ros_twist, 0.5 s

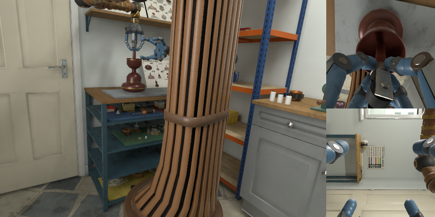R 395 -109 1189, 0 100 0, 70 0 71, 140, tips 0 -80 179, 80 0 179, 0 80 179, -80 0 179. L 591 -148 1189, 0 0 -100, 69 -73 0, 25, tips 0 22 178, 23 0 178, 0 -23 178, -22 0 178. Base. Camera -639 834 1123, 66 -71 -24, -73 -69 6

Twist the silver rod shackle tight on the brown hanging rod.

right_twist: {linear: {x: 0.000, y: 0.000, z: 0.000}, angular: {x: 0.00, y: 0.00, z: 0.00}}
right_gripper: {position: 0.140}
right_thumb: {thumb_x: 0.000, thumb_y: 0.000, thumb_z: 0.000}
right_index: {index_x: 0.000, index_y: 0.000, index_z: 0.000}
right_middle: {middle_x: 0.000, middle_y: 0.000, middle_z: 0.000}
right_ring: {ring_x: 0.000, ring_y: 0.000, ring_z: 0.000}
left_twist: {linear: {x: 0.000, y: -0.002, z: 0.001}, angular: {x: -0.01, y: -0.01, z: -0.76}}
left_gripper: {position: 0.010}
left_thumb: {thumb_x: 0.000, thumb_y: 0.000, thumb_z: 0.000}
left_index: {index_x: 0.000, index_y: 0.000, index_z: 0.000}
left_middle: {middle_x: 0.000, middle_y: 0.000, middle_z: 0.000}
left_ring: {ring_x: 0.000, ring_y: 0.000, ring_z: 0.000}
cmd_vel: {linear: {x: 0.000, y: 0.000}, angular: {z: 0.000}}
